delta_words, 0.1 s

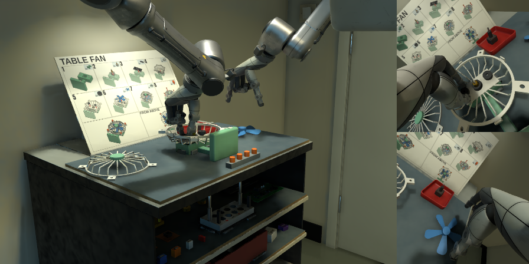R 137 233 1296, 0 100 0, -73 0 68, 73, tips 9 -10 133, 16 112 134, 7 47 80, -11 44 71. L -42 284 1096, -1 100 0, 66 0 -75, 6, tips 16 -34 134, 17 -65 135, 7 -47 75, -11 -43 66. Camera 346, 0 25 97, 100 2 0

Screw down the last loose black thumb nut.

R down 1 tipaway 0 open 1t500499499i500500500m500500500r500500500 L left 1 cw 28 tipright 1 close 6t502481494i503516494m500500497r500499497
